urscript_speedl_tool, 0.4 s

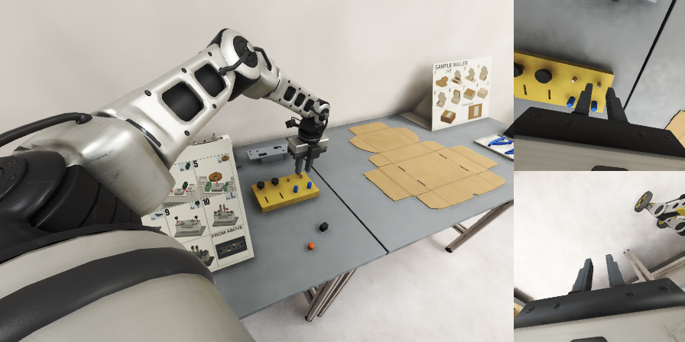R 593 276 -206, 0 100 0, -100 0 6, 24. L 153 444 514, 0 100 0, 94 0 35, 25. Base. Head 46 41. Camera 508, 0 66 75, 100 0 0

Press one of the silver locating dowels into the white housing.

speedl(in_tool([0.000, 0.000, 0.000, 0.00, 0.00, 0.00]), a=5) # right
rq_move(198) # right
speedl(in_tool([0.002, 0.001, 0.046, 0.00, 0.00, 0.00]), a=5) # left
rq_move(196) # left
set_base([0.000, 0.000, 0.000])
set_head([0.00, 0.00])
